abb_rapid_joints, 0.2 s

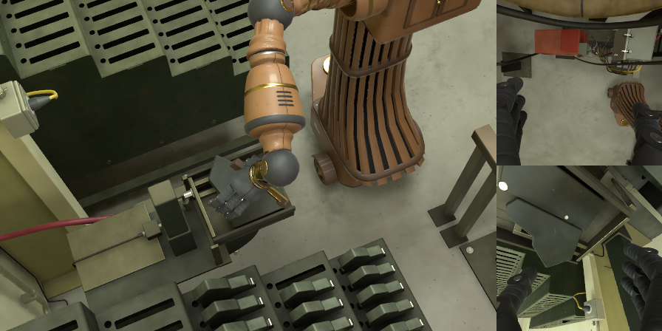R joints -29 132 67 113 -93 37, 446 -699 1278, -37 -33 -87, 63 -78 3, 105, tips 0 -62 145, 23 61 147, 0 61 147, -23 61 147. L joints 21 115 72 -70 108 -107, 358 688 1429, 17 0 -99, 0 -100 0, 126, tips 0 76 145, 23 -74 147, 0 -74 147, -23 -74 147. Torso joints 830. Camera 1062 -841 2698, -41 12 -90, 38 92 -5
T_ROB_R: MoveAbsJ [-29.4,132.0,67.4,113.1,-92.9,36.7], vmax, fine, tool0;
T_ROB_R: g_MoveTo 105.1;
T_ROB_R: Set_thumb [0.0,-62.0,145.2];
T_ROB_R: Set_index [23.0,60.8,146.5];
T_ROB_R: Set_middle [0.0,60.8,146.5];
T_ROB_R: Set_ring [-23.0,60.8,146.5];
T_ROB_L: MoveAbsJ [21.1,114.6,71.7,-70.0,108.2,-107.4], vmax, fine, tool0;
T_ROB_L: g_MoveTo 126.1;
T_ROB_L: Set_thumb [0.0,75.7,144.9];
T_ROB_L: Set_index [23.0,-74.1,146.5];
T_ROB_L: Set_middle [0.0,-74.1,146.5];
T_ROB_L: Set_ring [-23.0,-74.1,146.5];
Set_torso [830.1];

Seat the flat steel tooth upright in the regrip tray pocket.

T_ROB_R: MoveAbsJ [-30.1,128.7,66.6,116.1,-100.3,49.3], vmax, fine, tool0;
T_ROB_R: g_MoveTo 105.0;
T_ROB_R: Set_thumb [0.0,-62.3,145.2];
T_ROB_R: Set_index [23.0,61.1,146.7];
T_ROB_R: Set_middle [0.0,61.2,146.7];
T_ROB_R: Set_ring [-23.0,61.2,146.7];
T_ROB_L: MoveAbsJ [21.2,114.6,71.8,-70.0,108.3,-107.4], vmax, fine, tool0;
